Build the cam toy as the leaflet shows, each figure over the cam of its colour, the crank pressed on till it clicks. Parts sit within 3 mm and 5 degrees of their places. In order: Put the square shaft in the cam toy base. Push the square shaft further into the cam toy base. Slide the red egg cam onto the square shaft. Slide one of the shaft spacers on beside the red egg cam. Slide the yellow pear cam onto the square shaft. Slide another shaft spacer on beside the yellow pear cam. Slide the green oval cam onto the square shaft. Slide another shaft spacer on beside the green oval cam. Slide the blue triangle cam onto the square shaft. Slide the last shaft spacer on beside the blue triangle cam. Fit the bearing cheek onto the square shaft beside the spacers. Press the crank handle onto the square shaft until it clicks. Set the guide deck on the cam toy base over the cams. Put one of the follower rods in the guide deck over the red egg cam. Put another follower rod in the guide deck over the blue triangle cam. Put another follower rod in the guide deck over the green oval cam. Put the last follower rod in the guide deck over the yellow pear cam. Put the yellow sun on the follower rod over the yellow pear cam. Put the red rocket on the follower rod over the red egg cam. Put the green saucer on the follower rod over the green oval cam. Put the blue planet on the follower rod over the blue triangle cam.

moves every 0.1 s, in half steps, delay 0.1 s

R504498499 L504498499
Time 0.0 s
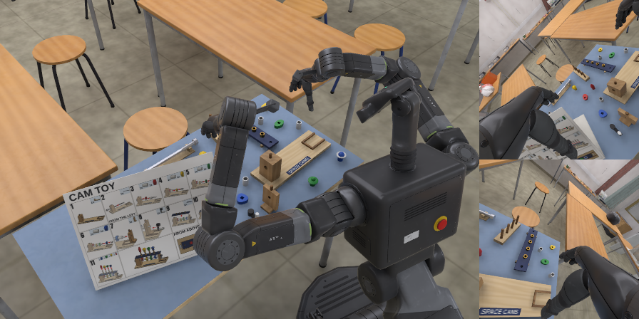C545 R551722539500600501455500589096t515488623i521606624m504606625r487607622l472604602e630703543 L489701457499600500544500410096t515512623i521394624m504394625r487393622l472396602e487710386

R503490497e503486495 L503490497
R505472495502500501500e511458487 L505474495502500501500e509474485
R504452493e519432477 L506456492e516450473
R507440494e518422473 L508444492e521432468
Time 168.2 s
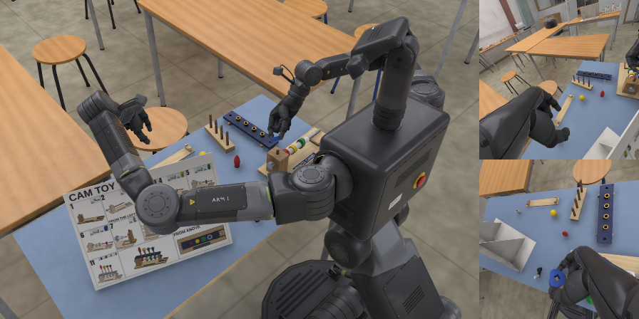C545 R529733504483548414450571550021t515521624i515570625m507545562r490543556l478542551e624692556 L432708477533594502505500400023t515479624i515427625m506457574r490460566l478461560e456685392

R539498531481526480500
R539506533481528480500
R542512535481528480500
R542518537481526482500
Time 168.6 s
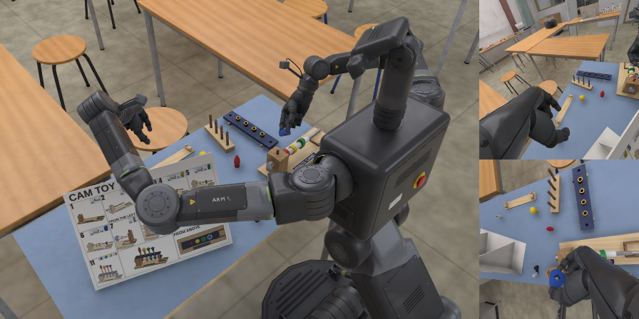C545 R536733511472539412471584547021t515521624i515570625m507545562r490543556l478542551e634691555 L432708477533594502505500400023t515479624i515427625m506457574r490460566l478461560e456685392

R544522536479526483500
R544524534479526481500
R544526536481528480500
R544528534483528480500e540494488
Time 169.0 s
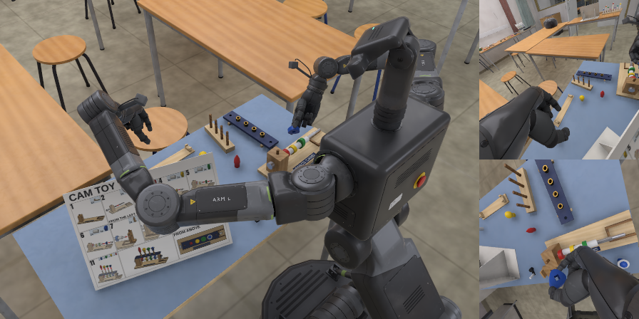C545 R545737519460531414491592537021t515521624i515570625m507545562r490543556l478542551e644692553 L432708477533594502505500400023t515479624i515427625m506457574r490460566l478461560e456685393

R545528532481528480500e540490488
R543524532481526482500e536496487
R543524532481526482500e533502485
R547526531481526480500e533498485
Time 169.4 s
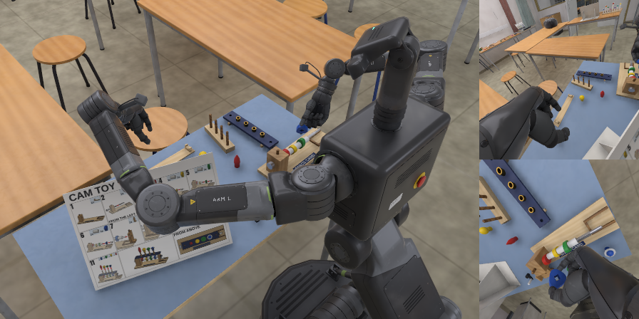C545 R553743526447526419510597524021t515521624i515570625m507545562r490543556l478542551e652691550 L432708477533594502505500400023t515479624i515427625m506457574r490460566l478461560e456685393

R547528531481528480500
R545526532481528480500
R543524531481526482500
R543524531481526480500
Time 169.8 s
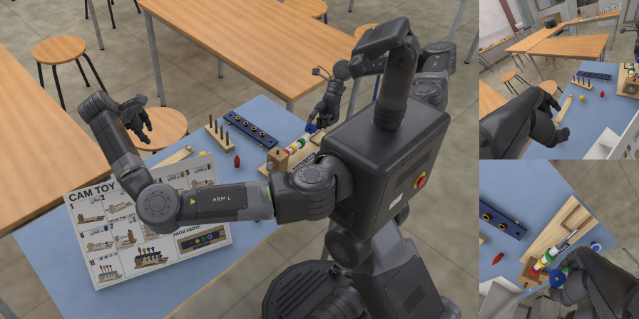C545 R562748533435523428527596506021t515521624i515570625m507545562r490543556l478542551e658690547 L432708477533594502505500400023t515479624i515427625m506457574r490460566l478461560e456685393

R543526531481528480500
R543526532481528480500
R544526534481528480500
R541524533481526482500t500511498
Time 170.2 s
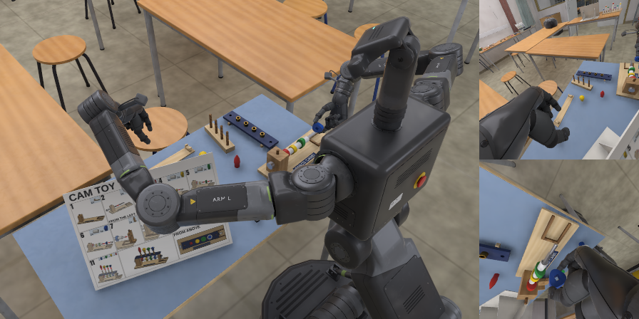C545 R570754540425524439540591486021t515521624i515570625m507545562r490543556l478542551e663690545 L432708477533594502505500400023t515479624i515427625m506457574r490460566l478461560e456685393

R541524533481526482500
R541524533481528480500
R541522531483528480500
R540520527483526482500
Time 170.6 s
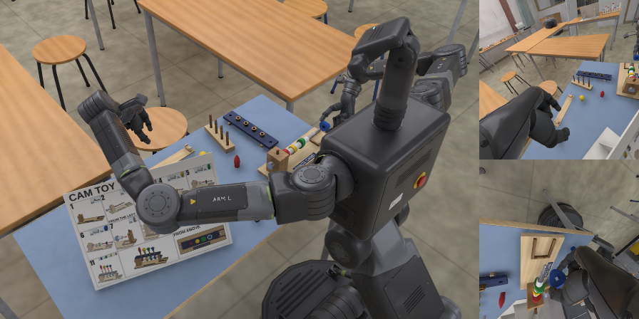C545 R578759548417527451547581465021t515521624i515570625m507545562r490543556l478542551e665690543 L432708477533594502505500400023t515479624i515427625m506457574r490460566l478461560e456685393

R525512516489516488500
hold
hold
R500498498
hold
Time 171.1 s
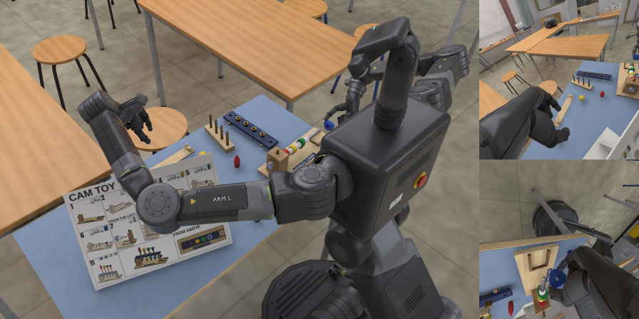C545 R582762552415530457549575455021t515521624i515570625m507545562r490543556l478542551e666690543 L432708477533594502505500400023t515479624i515427625m506457574r490460566l478461560e456685393

hold
hold
R500498498
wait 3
R489512505500502498500
R476524512
R473524509500502498500
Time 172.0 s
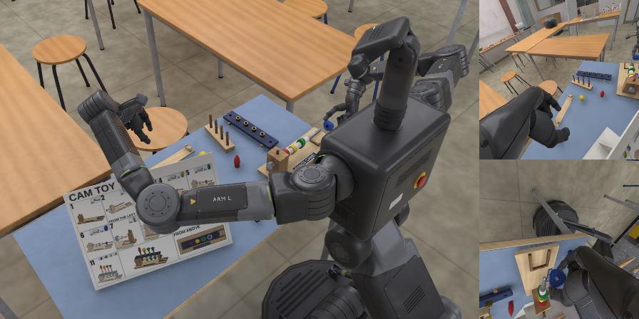C545 R581763552415530458549575455021t515521624i515570625m507545562r490543556l478542551e665691543 L432707477533594502505500400023t515479624i515427625m506457574r490460566l478461560e456685393

R476514502500502498500
R482506492
R482500486
R480496478
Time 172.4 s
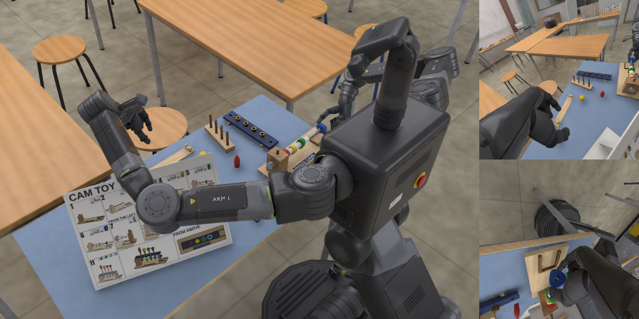C545 R576767553415531458549574454021t515521624i515570625m507545562r490543556l478542551e660694545 L432708477533594502505500400023t515479624i515427625m506457574r490460566l478461560e456685393

R475494475e491496506
R478496477
R481496482
R485498483
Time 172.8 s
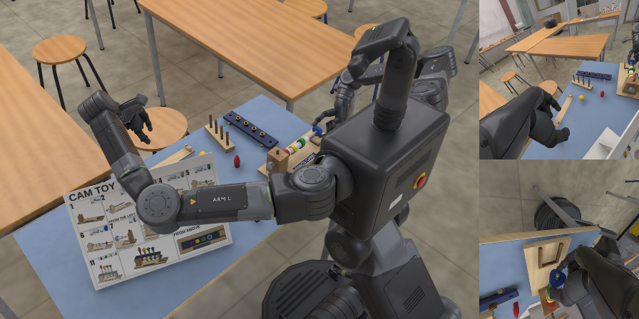C545 R571766549414531458549574454021t515521624i515570625m507545562r490543556l478542551e659694546 L432708477533594502505500400023t515479624i515427625m506457574r490460566l478461560e456685393

R488498484
R493498489
R497496495
hold
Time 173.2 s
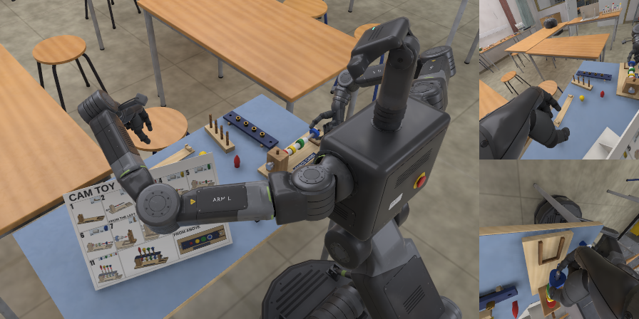C545 R568766546414531458549574454021t515521624i515570625m507545562r490543556l478542551e658694547 L432708477533594502505500400023t515479624i515427625m506457574r490460566l478461560e456685393

hold
hold
R513498509
R524498521
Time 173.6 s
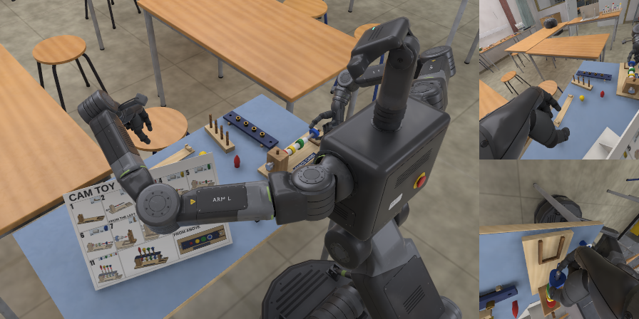C545 R568766546415531458549574454021t515521624i515570625m507545562r490543556l478542551e658694547 L432708477533594502505500400023t515479624i515427625m506457574r490460566l478461560e456685393

R529498526
R527498526
R527500526
R524500523
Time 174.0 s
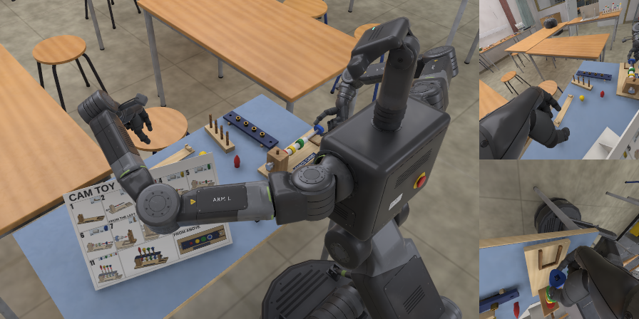C545 R574766551414531458549574454021t515521624i515570625m507545562r490543556l478542551e659694546 L432708477533594502505500400023t515479624i515427625m506457574r490460566l478461560e456685393

R516500513
R507498504
hold
hold
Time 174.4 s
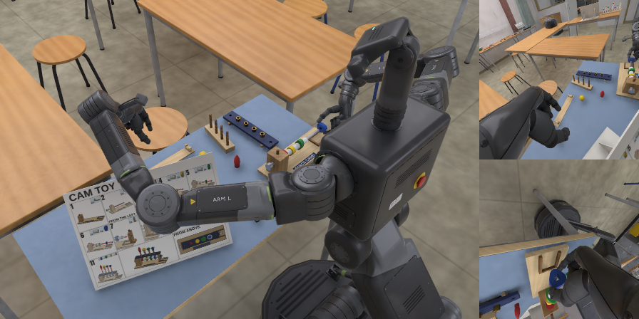C545 R576766554414531458549574454021t515521624i515570625m507545562r490543556l478542551e660694546 L432708477533594502505500400023t515479624i515427625m506457574r490460566l478461560e456685393

hold
R526480489500502498500 L543498499495490495500t500496500i500505500
R549464483498504499500 L587498503489478490500
R542470485 L610498501487472489500t500496500i500505500
L610500501489472488500t500497500i500505500
